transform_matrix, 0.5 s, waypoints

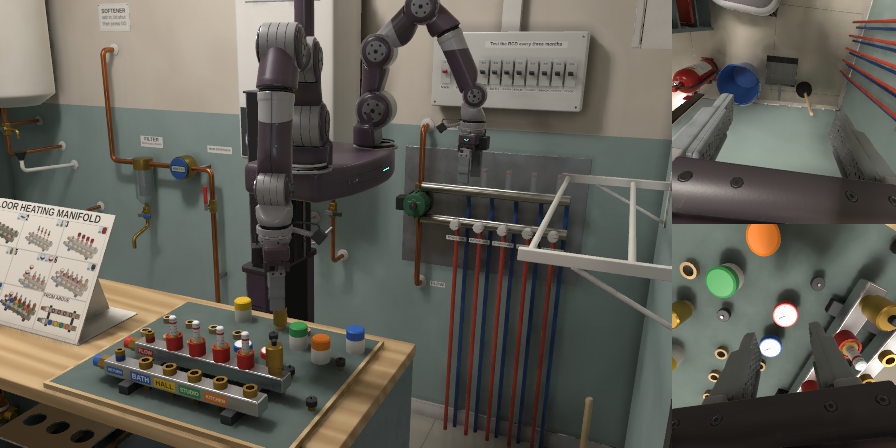R 177 -482 1019, 0 -1 -100, 63 -77 1, 49. L 323 257 1153, 0 0 -100, 0 100 0, 94. Base. Camera 847 -1416 1505, -48 83 -28, 87 50 0
right matrix: 0.775 0.632 0.003 0.177 0.632 -0.775 -0.010 -0.482 -0.004 0.010 -1.000 1.019; gripper: 0.049
left matrix: -1.000 0.000 -0.002 0.323 0.000 1.000 0.001 0.257 0.002 0.001 -1.000 1.153; gripper: 0.094
base: 0.000 0.000 0.000

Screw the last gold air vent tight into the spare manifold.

right matrix: 0.003 1.000 0.000 0.101 1.000 -0.003 0.000 -0.365 0.000 0.000 -1.000 0.983; gripper: 0.051
